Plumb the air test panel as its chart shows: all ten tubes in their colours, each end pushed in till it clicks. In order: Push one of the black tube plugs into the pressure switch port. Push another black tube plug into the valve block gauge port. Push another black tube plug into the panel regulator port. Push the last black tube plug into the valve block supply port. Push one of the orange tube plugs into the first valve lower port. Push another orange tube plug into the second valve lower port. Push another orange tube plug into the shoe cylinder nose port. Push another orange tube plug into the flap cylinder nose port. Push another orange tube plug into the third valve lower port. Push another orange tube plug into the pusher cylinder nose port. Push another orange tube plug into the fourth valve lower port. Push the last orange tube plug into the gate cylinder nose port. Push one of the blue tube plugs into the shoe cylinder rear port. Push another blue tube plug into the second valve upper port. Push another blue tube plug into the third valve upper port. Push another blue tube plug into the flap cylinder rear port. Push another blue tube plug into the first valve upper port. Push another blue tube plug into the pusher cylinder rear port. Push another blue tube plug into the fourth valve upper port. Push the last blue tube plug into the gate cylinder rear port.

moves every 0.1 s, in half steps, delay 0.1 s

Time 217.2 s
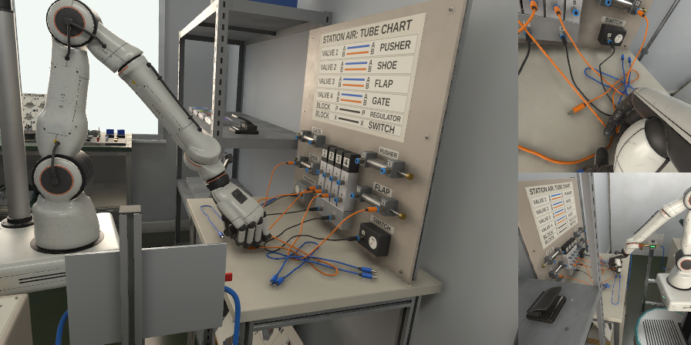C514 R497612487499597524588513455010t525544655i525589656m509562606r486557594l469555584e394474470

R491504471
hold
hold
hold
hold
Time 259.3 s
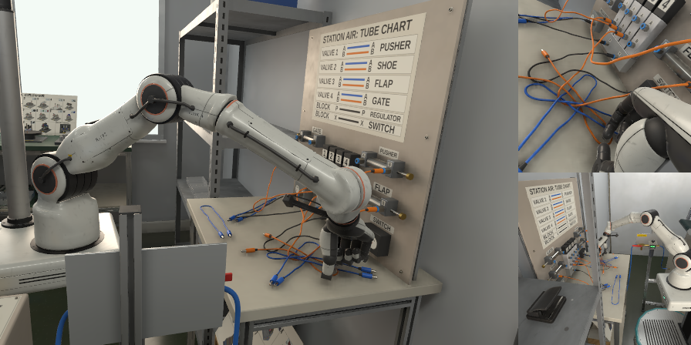C514 R552611451496600502545500589001t524550654i526584656m509562605r486557593l470556584e452510446

R498506501
R498508501
R498508501
R498508501
R498510501
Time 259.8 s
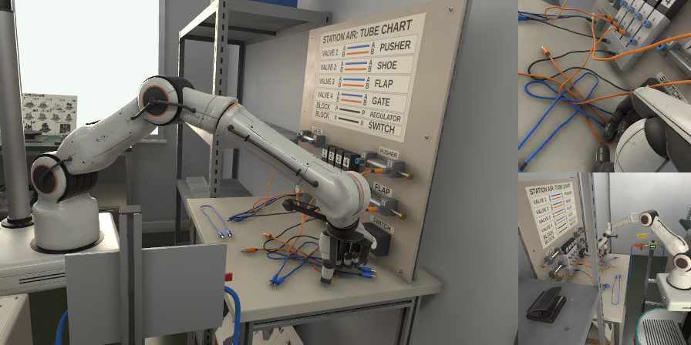C514 R552613451496600503545500589003t524549655i526584656m509562605r486557594l470556585e453511446

R498498501
Ri499501501
hold
hold
hold
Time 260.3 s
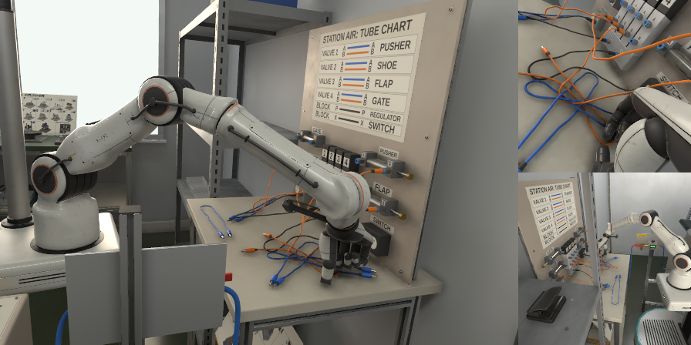C514 R552613451496600503545499589003t524549655i525584656m509562605r486557594l470556585e453511446

Ri499500501
hold
Rt500501500
R496498500t500505500i500495500
hold
Rt501504500i501495500
Rt500503500i501494500
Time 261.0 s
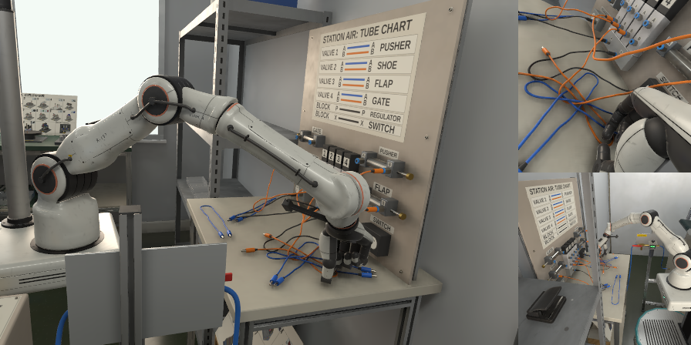C514 R552613451496600503545499589000t524553655i526581657m509562605r486557594l470556585e453511446

Rt500503500
Rt500504500i501494500
Rt500504500i500494499
Rt500505499i500494498
Rt500505499i500499499
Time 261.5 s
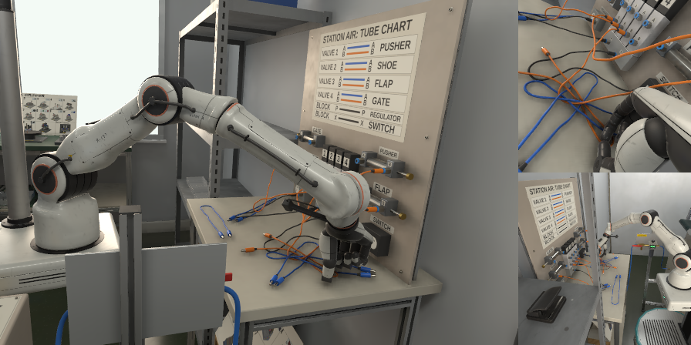C514 R552612451496600503545499589000t524557656i526575658m509562605r486557594l470556585e453511446

Rt500501499i500498499
Rt501504497i501495497m500500499r500500498l500500499
R498500501t501506496i501493496m500499495r500500496l501500496
Rt501507496i501492496r500500496l501501496
Rm500500495r500500496l501501496
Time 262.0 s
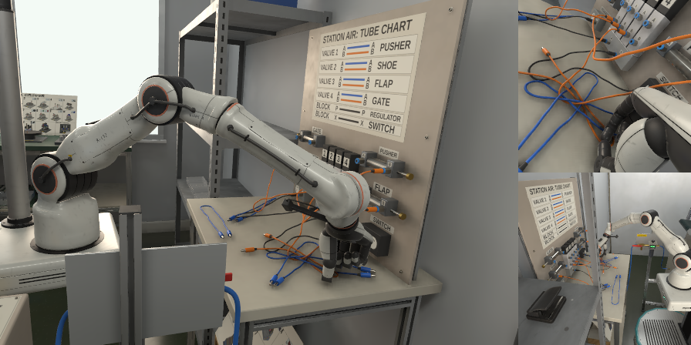C514 R552613451496600503545499589000t524557655i526575657m509561602r486557591l470556582e453511446

Rm500500495r500500496l501501496
Rr500500496
Rm500500496r500501496l500501497
Rm500500496r500501496l500501497
hold
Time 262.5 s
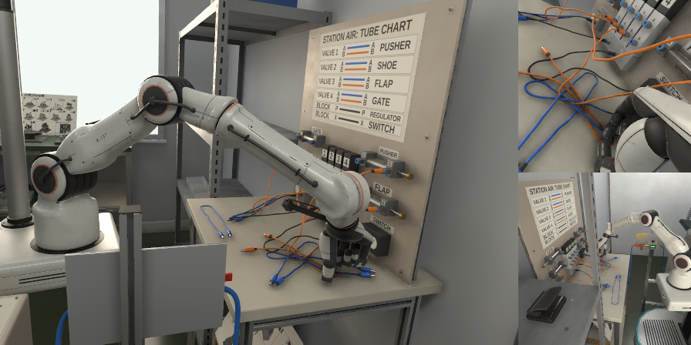C514 R552613451496600503545499589000t524557655i526575657m510561595r486558585l470558576e453511446

R498498494t501505497i501495497
R497498486t501499498i500501498m499500503r500499503l501498503
R498498473t500493499i499508499m499500510r500499506l500499505
R498498460t500492500i499509500l500499504
R498498456t500493501i499509501m500501506l500499502
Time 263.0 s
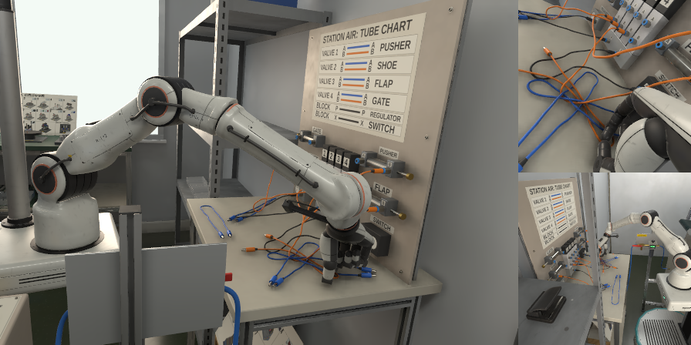C514 R552613448496600502545500589000t525555654i526578656m509561597r486557586l470556578e453512445

R498498456i499505500m500500503r500500503l500500502
R498498456t500499500i499503500m500501503l500500502
R497498454r499500503l500500502
R498498456r499500503l500500503
R498498456i500499500
